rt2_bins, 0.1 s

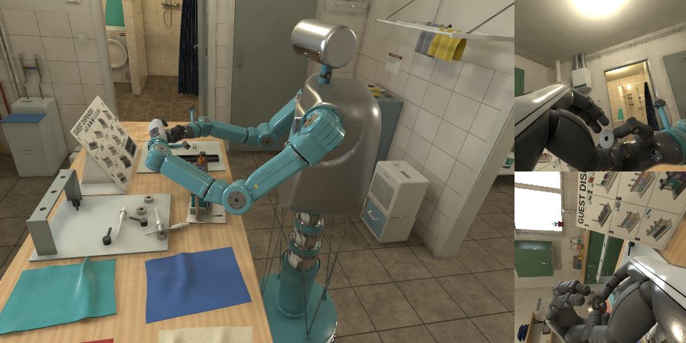R 577 34 254, -5 90 44, 79 31 -53, 10, tips 18 29 107, 18 63 108, 6 45 63. L 579 36 259, 3 -88 -47, -61 35 -71, 34, tips 15 -23 124, 24 -72 125, 7 -71 125. Base. Camera 143 1079 740, 7 -87 -49, -99 -13 8

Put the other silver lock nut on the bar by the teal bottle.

0 128 128 128 128 128 128 255 128 128 128 128 128 128 128 128 128 128 127 128 128 128 128 191 128 128 128 128 128 128 128 127 128 128 128 128
